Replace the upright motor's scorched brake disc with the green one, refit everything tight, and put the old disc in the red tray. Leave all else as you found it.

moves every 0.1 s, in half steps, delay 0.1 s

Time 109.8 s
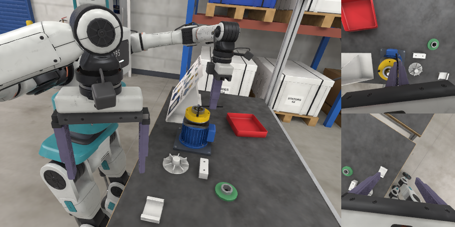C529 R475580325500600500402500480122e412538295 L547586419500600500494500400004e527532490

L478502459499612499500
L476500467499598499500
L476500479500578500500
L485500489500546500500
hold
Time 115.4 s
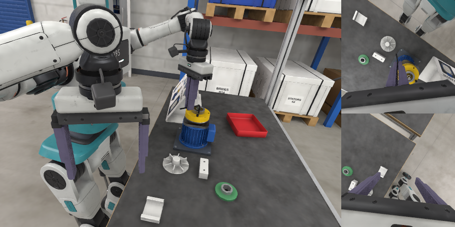C529 R475580325500600500402500480122e412538295 L523585416500600500467500595004e522518491

L495502547500614500500e502518545
L507502546500614500500
L516500544500614500500
L526500537501614501500
L536500532500614500500
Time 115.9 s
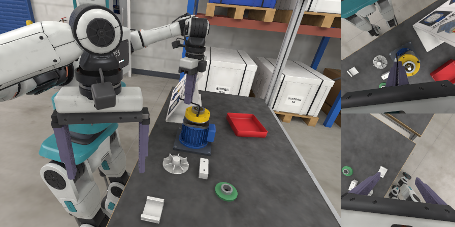C529 R475580325500600500402500480122e412539295 L525585427500600499561501580004e523523502

L541502523500614500500
L545502516501614499500e503518508
L547500505501614499500e504510496
L548500495500614500500e506514487
L546502485500616500500e509516475
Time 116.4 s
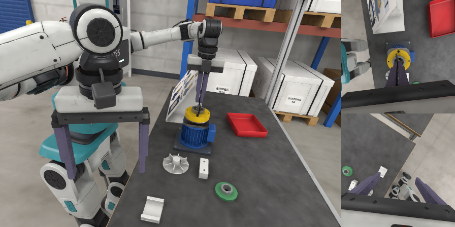C529 R475580325500600500402500480122e412538295 L537586432500600500599500483004e524529505

L541500475499616499500e508510467
L534500466499614499500e508506459
L528500460500614497500
L519500455500616497500
L509500451499616499500
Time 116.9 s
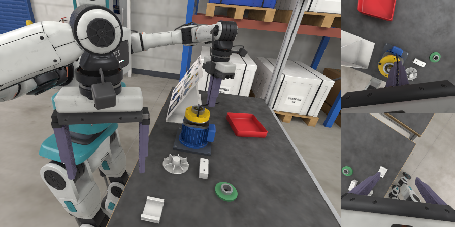C529 R475580325500600500402500480122e412539295 L547586422500600500519500402004e527532493

L498502452500614500500
L489500455500612500500
L482500463499598499500
L482500473499578499500
L488500486500544500500
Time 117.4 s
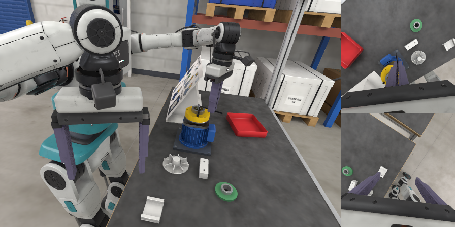C529 R475580325500600500402500480122e412539295 L544586411500600500431500428004e527534482

L496500496500514500500
hold
hold
L499502501500502500500
L494502503500504500500
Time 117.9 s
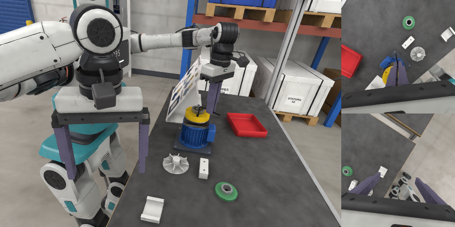C529 R475580325500600500402500480122e412539295 L544586410500600500426500432004e527534482

L494504503
L499506501
L500508500
L500508500
L500506500
